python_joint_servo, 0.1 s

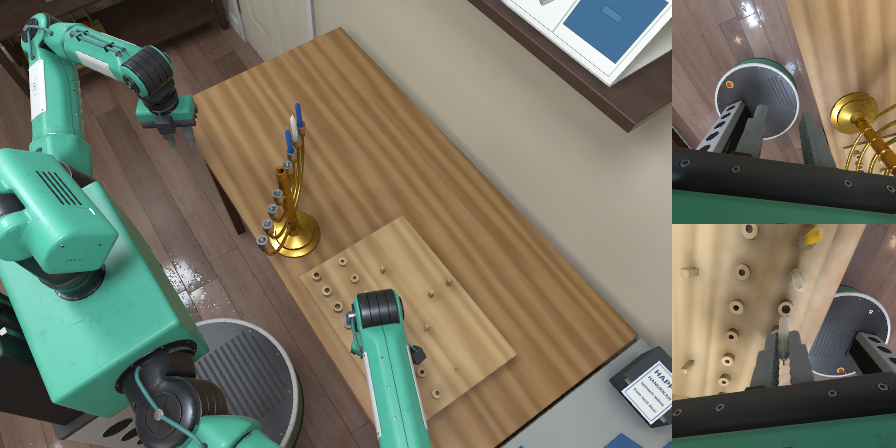R joints 103 69 -105 132 -89 85 -51, 419 -299 136, 1 0 -100, -91 -40 -1, 11. L joints 107 72 -76 141 118 -104 130, 325 289 282, 0 0 -100, 83 -56 0, 34. Torso joints 625. Base. Camera 226 -487 1146, 26 40 -88, 81 -59 -3
right.servo_j([1.802, 1.207, -1.830, 2.311, -1.547, 1.481, -0.895])
right.gripper.move(0.011)
left.servo_j([1.864, 1.260, -1.318, 2.467, 2.052, -1.820, 2.261])
left.gripper.move(0.034)
torso.move(0.625)
base.move(0.000, 0.000, 0.000)

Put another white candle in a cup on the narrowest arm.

right.servo_j([1.878, 1.127, -1.778, 2.273, -1.432, 1.540, -0.779])
right.gripper.move(0.000)
left.servo_j([1.863, 1.260, -1.319, 2.466, 2.051, -1.820, 2.259])
